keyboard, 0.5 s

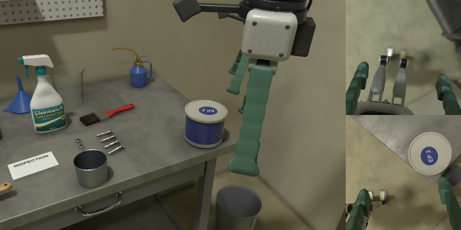R 184 356 804, -23 97 1, 20 4 98, 124. L 108 229 346, 0 100 0, 26 0 96, 124. Camera 627, 2 51 86, 100 -4 0

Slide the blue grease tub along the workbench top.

R> d14 f59 w27 i2 q2 j9
